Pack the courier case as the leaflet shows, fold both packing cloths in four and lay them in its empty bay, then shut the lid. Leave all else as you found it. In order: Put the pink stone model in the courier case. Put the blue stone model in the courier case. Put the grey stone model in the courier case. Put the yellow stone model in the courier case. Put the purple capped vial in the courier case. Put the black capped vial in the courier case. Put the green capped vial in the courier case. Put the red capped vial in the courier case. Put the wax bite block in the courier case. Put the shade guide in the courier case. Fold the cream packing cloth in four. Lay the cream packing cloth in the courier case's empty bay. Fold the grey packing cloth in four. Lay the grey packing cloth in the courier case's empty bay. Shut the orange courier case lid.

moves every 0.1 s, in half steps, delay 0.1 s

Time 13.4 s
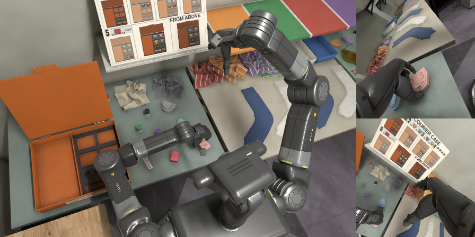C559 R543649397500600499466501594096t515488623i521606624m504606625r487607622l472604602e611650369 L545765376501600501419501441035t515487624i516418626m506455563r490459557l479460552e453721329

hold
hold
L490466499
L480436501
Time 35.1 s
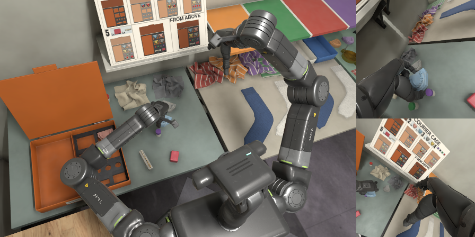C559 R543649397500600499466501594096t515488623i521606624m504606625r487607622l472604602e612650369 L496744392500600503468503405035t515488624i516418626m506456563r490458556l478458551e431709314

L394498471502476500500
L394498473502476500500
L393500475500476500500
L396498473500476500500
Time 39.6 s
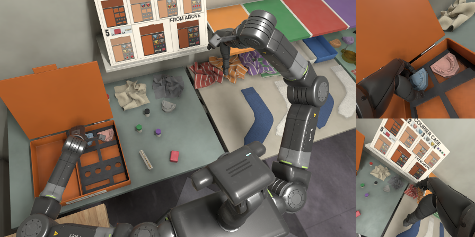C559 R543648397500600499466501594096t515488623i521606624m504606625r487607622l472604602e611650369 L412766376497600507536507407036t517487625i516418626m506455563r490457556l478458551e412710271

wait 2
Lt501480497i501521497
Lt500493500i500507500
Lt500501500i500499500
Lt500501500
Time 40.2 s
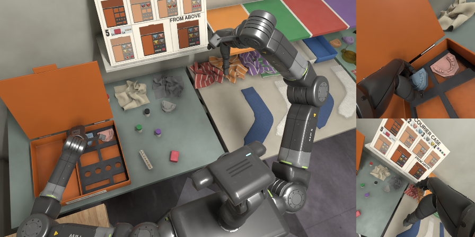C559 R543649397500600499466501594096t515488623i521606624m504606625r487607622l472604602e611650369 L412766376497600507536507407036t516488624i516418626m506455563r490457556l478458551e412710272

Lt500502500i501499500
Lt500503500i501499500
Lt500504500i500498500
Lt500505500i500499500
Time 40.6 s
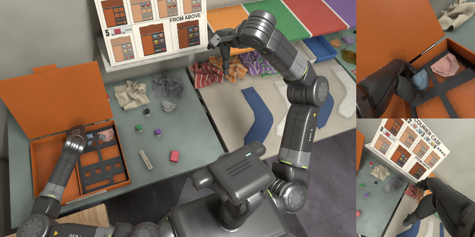C559 R543649397501600499466501594096t515488623i521606624m504606625r487607622l472604602e611650369 L412766376497600507536507407039t516489624i516416626m506455563r490457556l478458551e412710272

hold
Lt500505500
Lt499505500
hold
L502490496i499499500
L504476494t499504500
L504464494t500501500m500501503r500501502l500501501
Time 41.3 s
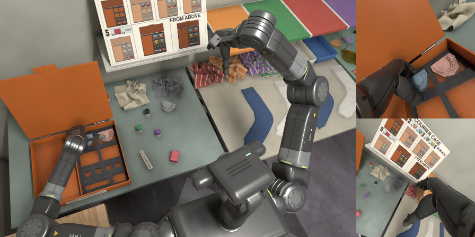C559 R543649397501600499466501594096t515488623i521606624m504606625r487607622l472604602e611650369 L412765376497600506536507407044t516494624i516415626m506455563r490457556l478458551e412710271

L504462494t500498500m500501507r500502506l501503503
L506458496t500497500m500502507r500501504l500501504
L508454495m500501507r501503504l501501503
L511450493m500500505r500501505l500499504
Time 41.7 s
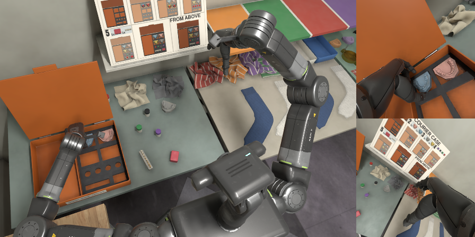C559 R543648397501600499466501594096t515488623i521606624m504606625r487607622l472604602e611650369 L413758375497600507536507407042t515493624i515415626m506457570r490459560l478460554e412708270

L511452493l501501504
L508468495l501501504
Lm500500501r500500502
Lr500500501
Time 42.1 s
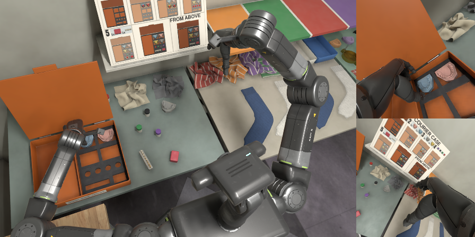C559 R543648397500600499466501594096t515488623i521606624m504606625r487607622l472604602e611650369 L414750374497600507536507407041t515492624i515415626m506456574r490460565l479461559e411705269

L502498500
hold
L502496498
L524492506500502500500t500507500i500493500
L561484518498508500500
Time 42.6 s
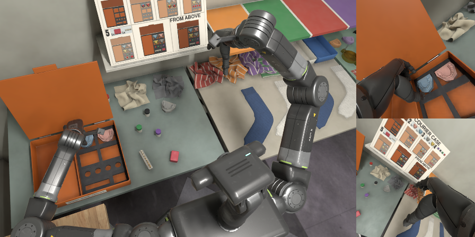C559 R543649397501600499466501594096t515488623i521606624m504606625r487607622l472604602e611650369 L414750374497600507536507407041t515492624i515415626m506456574r490460566l479461559e411705269

L590480528498514500500
L600478533500514500500e509502553
L600480533500514500500e512500557
L596484530498514500500
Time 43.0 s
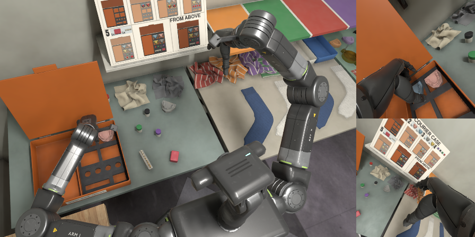C559 R543649397501600499466501594096t515488623i521606624m504606625r487607622l472604602e611650369 L430747379498600506528507404051t515499624i515408626m506456574r490460566l479461559e413706277

L596488532498516500500
L598492539498518500500
L597494549498520500500
L593498554498522500500e537504579
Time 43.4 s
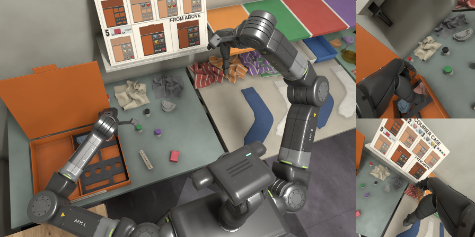C559 R543649397501600499466501594096t515488623i521606624m504606625r487607622l472604602e611650369 L451745387499600505517505402051t515499624i515408626m506456574r490460566l479461559e417708291

L592502558498524500500e541502577
L592504562500524500500e549504577
L590506564500524500500e555504576
L586506562500524500500
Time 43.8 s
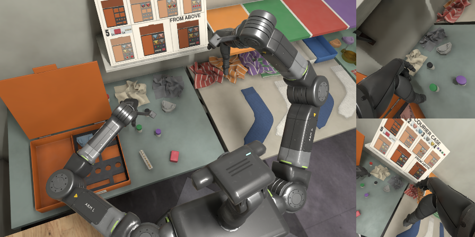C559 R543649397501600499466501594096t515488623i521606624m504606625r487607622l472604602e611650369 L470745399499600503500503400052t515499624i515408626m506456574r490460566l479461559e426709308

L584506562500524500500
L586508564500524500500
L584512564500524500500
L582516560500522500500
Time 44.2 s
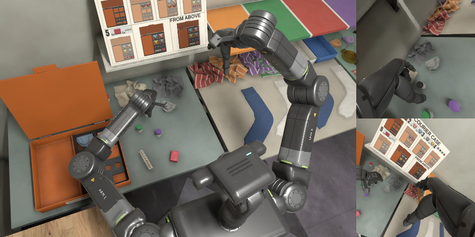C559 R543649397500600499466501594096t515488623i521606624m504606625r487607622l472604602e612650369 L489747413500600502482502402052t515499624i515408626m506456574r490460566l479461559e440709323

L569524551500518500500
L546532535
L526542524502504500500
L517548519502504500500e531516512
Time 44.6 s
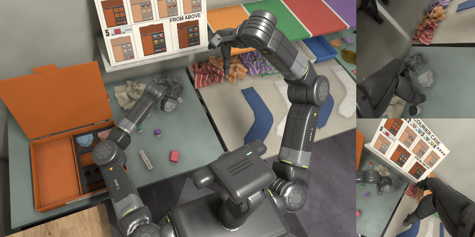C559 R544649397500600499466501594096t515488623i521606624m504606625r487607622l472604602e612650369 L503753425500600501469501405052t515499624i515408626m506456574r490460566l479461559e455711333

L511538513
L506516504
hold
hold
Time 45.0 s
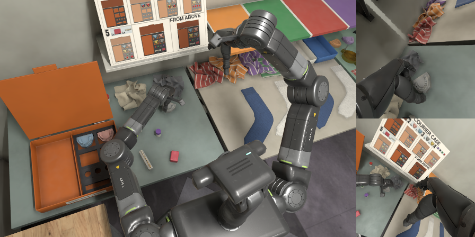C559 R543649397500600499466501594096t515488623i521606624m504606625r487607622l472604602e611650369 L506761428500600501467501405052t515499624i515408626m506456574r490460566l479461559e460713335

hold
hold
L498500498
L496500498
hold
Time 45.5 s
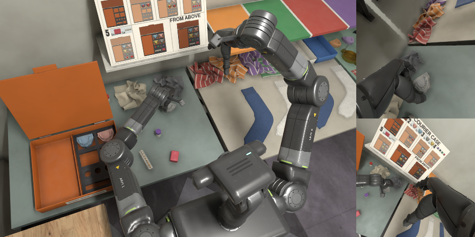C559 R543649397500600499466501594096t515488623i521606624m504606625r487607622l472604602e611650369 L506761428500600502468502405052t515499624i515408626m506456574r490460566l479461559e460713335

hold
hold
L498512500
L496526502
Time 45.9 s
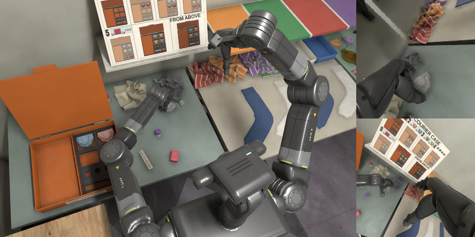C559 R543649397500600499466501594096t515488623i521606624m504606625r487607622l472604602e611650369 L506761428500600502468502405052t515499624i515408626m506456574r490460566l479461559e460713335

L496530500
L496524498
L496522498
L498518498
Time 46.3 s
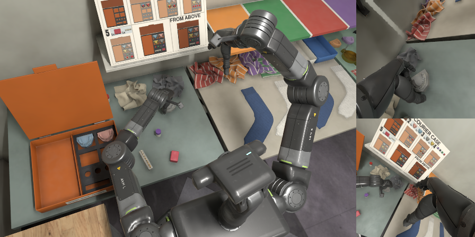C559 R543649397500600499466501594096t515488623i521606624m504606625r487607622l472604602e611650369 L505767428500600501468501405052t515499624i515408626m506456574r490460566l479461559e461716335

L500510498
hold
L498498498
hold
Lt500497500i500501500
Lt500495500i500503500
hold
Lt500495500i500503500
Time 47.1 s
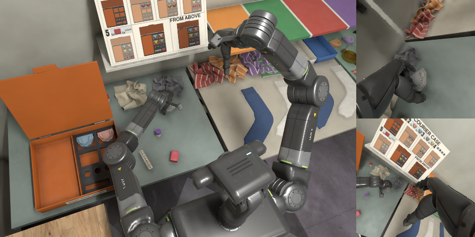C559 R543649397500600499466501594096t515488623i521606624m504606625r487607622l472604602e611650369 L505770428500600502468501405047t515496624i515410626m506456574r490460566l479461559e462718335

Lt500495500i500503500
hold
Lt500496500i500503500
Lt500496500i500503500
hold
Lt500496500i500503500
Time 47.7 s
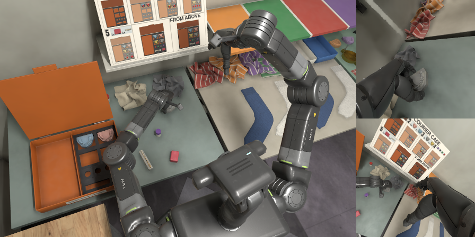C559 R543649397500600499466501594096t515488623i521606624m504606625r487607622l472604602e611650369 L505770428500600502468501405037t515488624i515416626m506456573r490460565l479461559e462718335

Lt500501500i500499500
Lt500491499i500509499m500500498r500499499l500500499
Lt501481498i501519498m500500497r500500497l500500498
Lt502474495i502526496m500500497l501500497
Li502524497m500500497r500500497
L500494498t501472495i502527496m500500497r500500497l501499497
L500486498t501473495m500500497r500500497
L500476498m500500497r500500497l500500498
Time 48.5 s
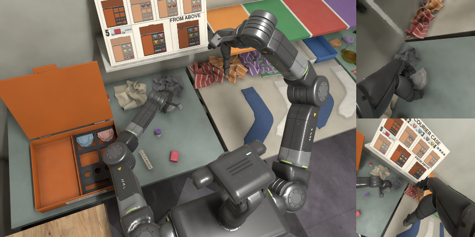C559 R543649397500600499466501594096t515488623i521606624m504606625r487607622l472604602e611650369 L505769428500600502468501405035t515486624i515417625m506456569r490460562l479461555e462718335

L498470498i503527495m500500497r500499497l500500498
L498470498
L498480496m500500497r500499498l500499498
hold
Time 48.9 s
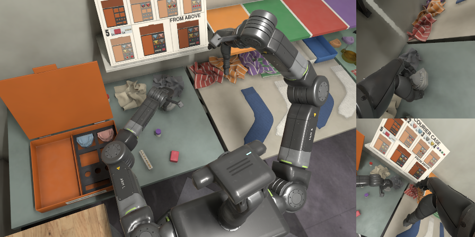C559 R543649397500600499466501594096t515488623i521606624m504606625r487607622l472604602e611650369 L505764428500600502468502405035t515487624i515417625m506456566r490459558l479460553e461716335

L500496498m500499497r500499498
hold
L500492496l500499499
L495466492r499499499
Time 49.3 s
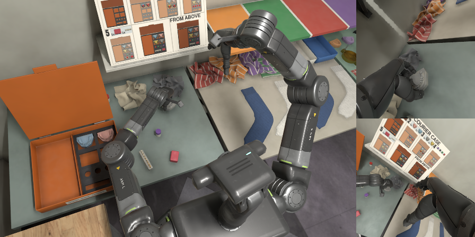C559 R543649397500600499466501594096t515488623i521606624m504606625r487607622l472604602e611650369 L505764428500600502468501405035t515487624i516417625m506455563r490459557l479460552e460715335

L487438485
L479424479e464464492
L474430470500498500500e459466487
L459442457500492500500e446476472
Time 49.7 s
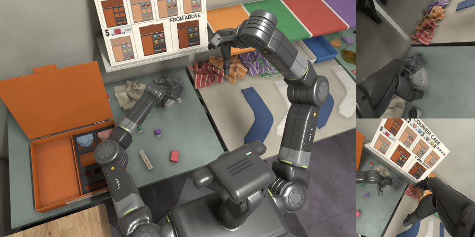C559 R543649397500600499466501594096t515488623i521606624m504606625r487607622l472604602e611650369 L502752425500600502468502405035t515487624i516417625m506455563r490458556l478459551e456711334

L444454440500484498500e431486459
L431472429500478500500e423494447
L425490423498476500500e424502439
L423498425498476500500e430504433
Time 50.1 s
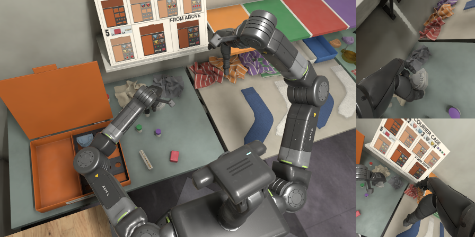C559 R543649397500600499466501594096t515488623i521606624m504606625r487607622l472604602e612650369 L490744413499600503480503402035t515487624i516417625m506455563r490458556l478459551e441707325

L423500425498476500500e437504430
L425500421498476500500t503473494r500499500e439502426
L427504419498476500500t502472493i502525494e443502422
L425504419498476500500t501486496i501512497e447500418
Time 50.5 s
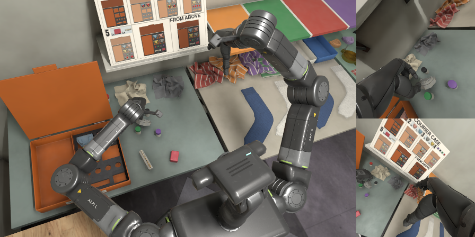C559 R543649397500600499466501594096t515488623i521606624m504606625r487607622l472604602e612650369 L474744396499600502497502400000t517462620i518442621m506455563r490458556l478459551e427708310

L425500421500476500500t498514506i497488505m500501511r500502510l501502508e454496415
L427498421500476500500t498512506i497491505e460492415
L427498421498476500500t499509505i498493504
L427502421498476500500t500498501i500502501l500500503
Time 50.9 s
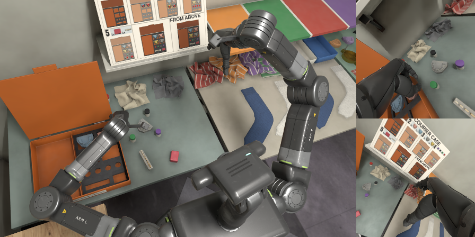C559 R543649397500600499466501594096t515488623i521606624m504606625r487607622l472604602e611650369 L458745380499600503515503401007t515469624i515436625m506457572r490460565l479461558e417707292

L431508423498476500500t500494500i500504500m500500501
L446520442498482500500t500494500i501506500
L466534466498488500500t500495500i501505500
L481544481500492502500t500496500i501505500
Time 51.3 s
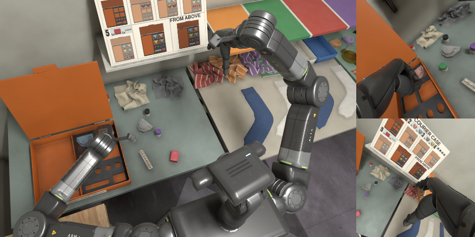C559 R543648397500600499466501594096t515488623i521606624m504606625r487607622l472604602e611650369 L444748366500600502530502405000t515463624i516441626m506457574r490459566l479461560e412705274

L491546489500494502500t500496500i500505500
L493544491500496500500t500496500i500505500
L493542491500496500500t500496500i501505500
L494524494t501490496i502511496m500500499r500500499l500500499
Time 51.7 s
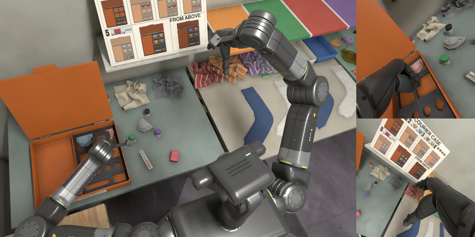C559 R543649397500600499466501594096t515488623i521606624m504606625r487607622l472604602e611650369 L442758364499600502534502406000t515459625i516446626m506457574r490459566l479461560e412708270

L500506498t502480492i504520491m500500497r500500497l500500497
L502498498t503473488i505526487l501500497
Lm500500497r500500497
Lm500500497r500500497l501499498
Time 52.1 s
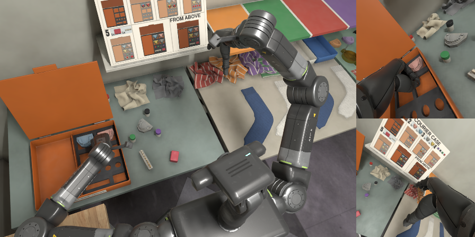C559 R543649397501600499466501594096t515488623i521606624m504606625r487607622l472604602e611650369 L441760363499600502535502406000t514457624i517448625m506457571r490459563l479461557e412709269

Lm500500497l501499498
L504496500m500500497r500500497l500500498
Lm500500497r500500497l500500498
Lm500500497l500500498
L504498498m500500497r500499497l500499498
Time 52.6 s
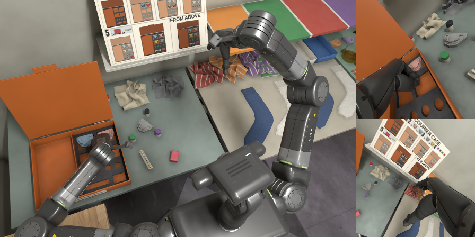C559 R543649397501600499466501594096t515488623i521606624m504606625r487607622l472604602e611650369 L441760363499600502535502406000t514456624i516448626m506456567r490460560l479460554e412709269

Lm500500497l500499498
L502498498m500499498r500499498l500499498
L502484500t503481491i504520490m500499500l500500499
L502462500t501504499i500498499m500500504r500500502l500500502
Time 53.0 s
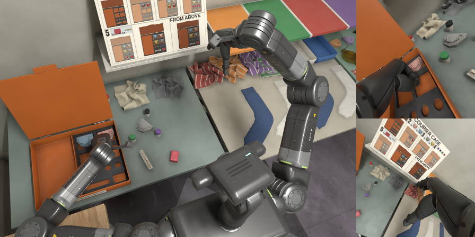C559 R543649397501600499466501594096t515488623i521606624m504606625r487607622l472604602e611650369 L442760363499600502535502406000t514456624i516448626m506456564r490459557l478459552e412709269

L508448505t501532502i499472501m500501509r500501506l501502506e497480508
L511446509500504500500t501540501i498467501m500500506l500501505
L521456519500512500500i499467500m500500503l500501502
L530474528500524500500m500500502r500500502l500500502
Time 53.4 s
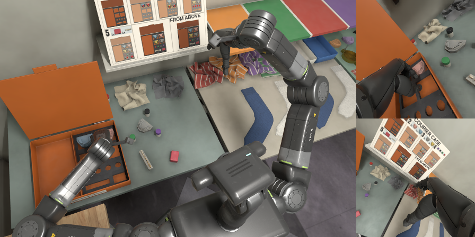C559 R543648397500600499466501594096t515488623i521606624m504606625r487607622l472604602e611650369 L443752364499600502534502406022t515479626i515427627m506457571r490460562l479461556e412706271

L538486535500532500500t500506499m500500503r500500502
L540494539500534500500r500500502
L542496539500536500500i500499500r500500502l500500502
L542496537500536500500m500500501r500500502
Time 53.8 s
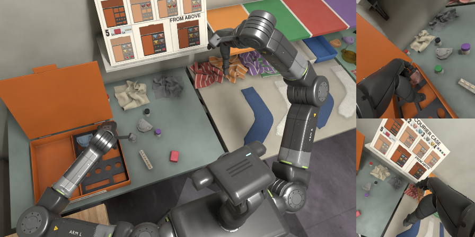C559 R543649397501600499466501594096t515488623i521606624m504606625r487607622l472604602e611650369 L449748372499600501514501401048t515496625i515410625m506456573r490460564l478461558e413706278

L544496537502534500500l501500501
L545494539502534500500
L544494537500534500500
L542494537500536500500e517498547
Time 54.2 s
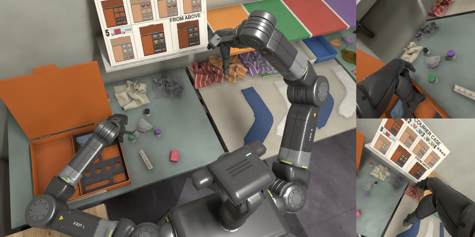C559 R543649397501600499466501594096t515488623i521606624m504606625r487607622l472604602e611650369 L458748380500600502487502401049t515497625i515410625m506456574r490460566l479461559e416708287

L542496537502534500500e519498547
L542496539502534500500
L540504537500532500500
L536510532500528500500
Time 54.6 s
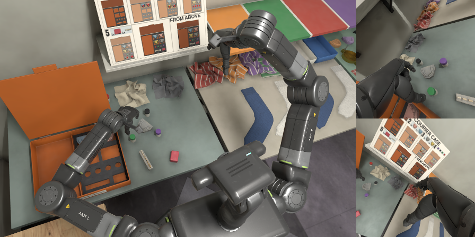C559 R543649397500600499466501594096t515488623i521606624m504606625r487607622l472604602e611650369 L467748388500600502462501407049t515497625i515410625m506456574r490460566l479461559e420708297

L532520528500524500500
L528528524502518500500
L527532522502514500500
L523536520500512500500
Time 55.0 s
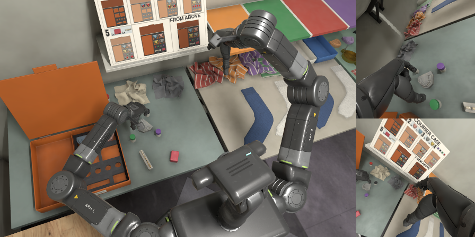C559 R543649397500600499466501594096t515488623i521606624m504606625r487607622l472604602e611650369 L474752395500600501446501416049t515497625i515410625m506456574r490460566l479461559e425711306

L517528513500510500500
L510512505
hold
hold
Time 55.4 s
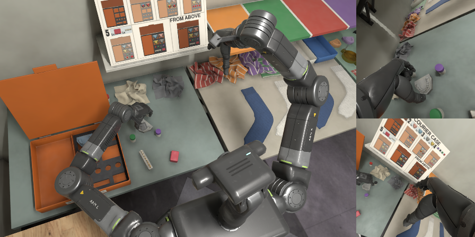C559 R543649397500600499466501594096t515488623i521606624m504606625r487607622l472604602e611650369 L477758398500600501440501420049t515497625i515410625m506456574r490460566l479461559e428714309

hold
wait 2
L498498498
hold
hold
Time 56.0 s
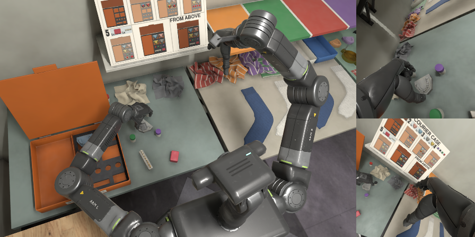C559 R543649397500600499466501594096t515488623i521606624m504606625r487607622l472604602e611650369 L477758398500600502441501420049t515497625i515410625m506456574r490460566l479461559e428714309

hold
L498512500500502500500
L496526502500506500500
L496534502500508500500
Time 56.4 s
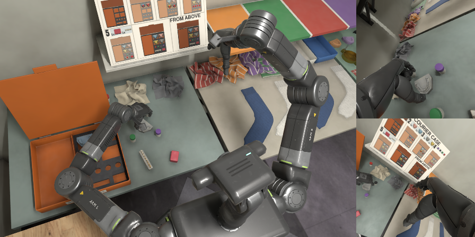C559 R543648397500600499466501594096t515488623i521606624m504606625r487607622l472604602e611650369 L477759398500600502440501420049t515497625i515410625m506456574r490460566l479461559e428714309

L496530502
L498528500500502500500
L500524500
L502524498e502506500
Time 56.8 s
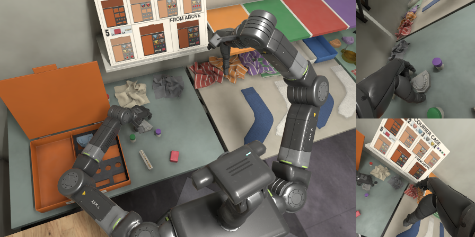C559 R543649397500600499466501594096t515488623i521606624m504606625r487607622l472604602e611650369 L476766399500600501437501422049t515497625i515410625m506456574r490460566l479461559e430718309

L502524498
L500514498
hold
hold
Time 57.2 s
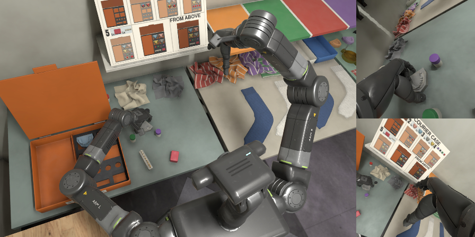C559 R543649397500600499466501594096t515488623i521606624m504606625r487607622l472604602e611650369 L476771399500600501437501422049t515497625i515410625m506456574r490460566l479461559e430719309

Lt500498500i500502500
Lt500496500i500505500
hold
Lt500496500i500505500
Lt500496500i500505500
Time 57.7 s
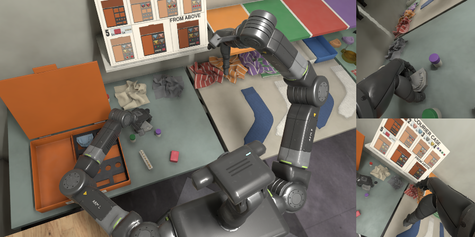C559 R543649397500600499466501594096t515488623i521606624m504606625r487607622l472604602e611650369 L476771399500600501437501422043t515494625i515414625m506456574r490460566l479461559e430719309

Li500505500
Lt500497500i500505500
Lt500501500i500501500
Lt500490499i501510499m500500498r500500498l500500499
Lt501480498i502519497m500500497r500500497l500500497
Lt501473496i502526495
Lm500500497r500500497
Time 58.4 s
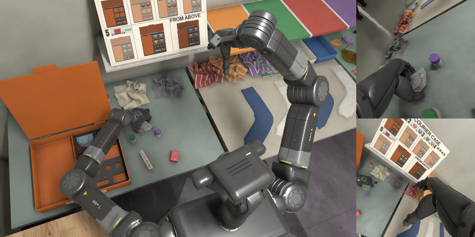C559 R543649397500600499466501594096t515488623i521606624m504606625r487607622l472604602e611650369 L476771399500600501437501422037t515490624i516419625m506456572r490460564l479460558e430719309

Lt501472496i502527495m500500497r500500497l501499498
Lm500500497l501499498
Lm500500497r500500497l501499498
Lt502472495m500500497r500500497l500500498
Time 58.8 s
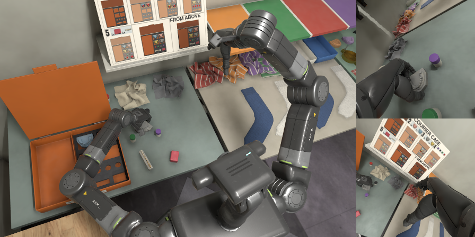C559 R543649397500600499466501594096t515488623i521606624m504606625r487607622l472604602e611650369 L476771399500600501437501422036t515489625i515420625m506456569r490460561l479460555e430719309

L500490500
L500482500m500500497r500499497l500500498
L500478498
L500478496
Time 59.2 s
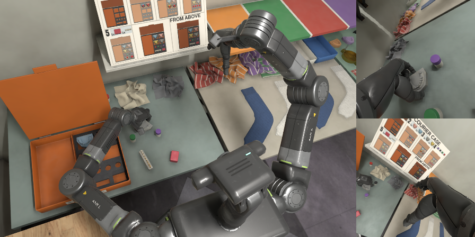C559 R543649397500600499466501594096t515488623i521606624m504606625r487607622l472604602e611650369 L476769399500600501437501422036t515489624i514419625m506456565r490459558l479460553e430719309

L502478496t502473495m500499498r499499499l500499499
L502478498
L502484498
Lr500499499
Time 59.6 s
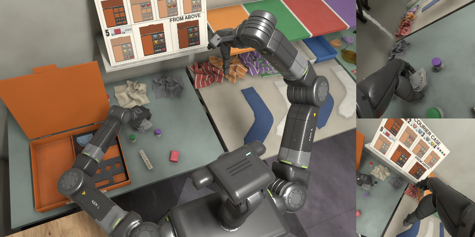C559 R543649397500600499466501594096t515488623i521606624m504606625r487607622l472604602e611650369 L476765399500600501437501422036t515489624i514419625m506455563r490458557l478459552e429717309

hold
hold
L496476498
L494454496
L494442496
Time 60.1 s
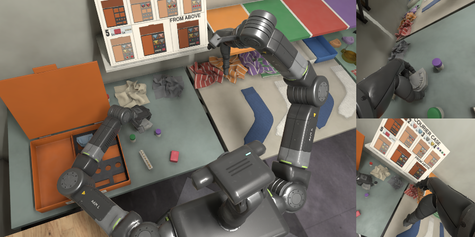C559 R543649397500600499466501594096t515488623i521606624m504606625r487607622l472604602e611650369 L476763399500600501437501422036t515489624i514419625m506455563r490458556l478458551e429716309

L495446492
L487456485500492500500
L475466478500480500500
L468478470500472500500e471482460
